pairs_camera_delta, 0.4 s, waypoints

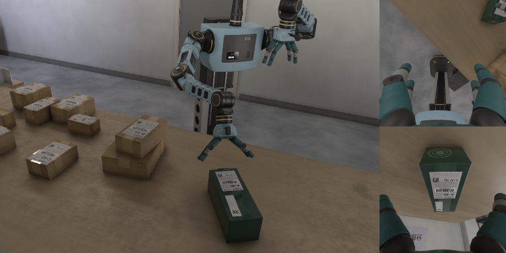R 134 123 1123, 5 100 -1, 98 -5 17, 112, tips 19 -95 113, 19 92 115, -19 92 115, -19 -92 115. L 382 -279 1293, -5 88 47, -92 15 -37, 112, tips 19 66 131, 19 -66 131, -19 -66 131, -19 66 131. Camera 798, 5 -88 -47

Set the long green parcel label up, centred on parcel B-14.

R: position x=+10 y=-1 z=-2 rotation rx=-1.3 ry=-0.7 rz=+0.1 thumb thumb_x=+0 thumb_y=+1 thumb_z=+1 index index_x=+0 index_y=+2 index_z=-2 middle middle_x=+0 middle_y=+2 middle_z=-2 ring ring_x=+0 ring_y=-2 ring_z=-2 | L: position x=-1 y=+0 z=+0 rotation rx=-0.1 ry=+0.0 rz=+0.0
